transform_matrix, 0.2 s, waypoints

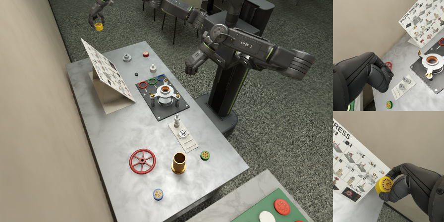R 636 -489 322, 0 0 -100, 100 -8 0, 39, tips 13 15 104, 20 67 105, 5 66 105, -9 36 47, -18 35 43. L 441 169 343, 0 -1 -100, -99 16 0, 0, tips 18 -37 67, 15 -39 104, 5 -37 62, -8 -34 55, -19 -33 50. Base. Camera 876 652 916, -32 -51 -80, -84 54 0
right matrix: 0.079 0.997 -0.002 0.636 0.997 -0.079 -0.003 -0.489 -0.003 -0.001 -1.000 0.322; gripper: 0.039; thumb: 0.013 0.015 0.104; index: 0.020 0.067 0.105; middle: 0.005 0.066 0.105; ring: -0.009 0.036 0.047; little: -0.018 0.035 0.043
left matrix: -0.159 -0.987 0.000 0.441 -0.987 0.159 -0.008 0.169 0.008 -0.001 -1.000 0.343; gripper: 0.000; thumb: 0.018 -0.037 0.067; index: 0.015 -0.039 0.104; middle: 0.005 -0.037 0.062; ring: -0.008 -0.034 0.055; little: -0.019 -0.033 0.050
base: 0.000 0.000 0.000

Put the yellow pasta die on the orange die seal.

right matrix: 0.079 0.997 -0.002 0.636 0.997 -0.079 -0.001 -0.490 -0.001 -0.002 -1.000 0.323; gripper: 0.024; thumb: 0.013 0.033 0.100; index: 0.019 0.056 0.103; middle: 0.005 0.057 0.103; ring: -0.009 0.035 0.047
left matrix: -0.159 -0.987 0.000 0.441 -0.987 0.159 -0.006 0.169 0.006 -0.001 -1.000 0.344; index: 0.014 -0.040 0.105; middle: 0.005 -0.037 0.063
base: 0.012 0.028 -0.035
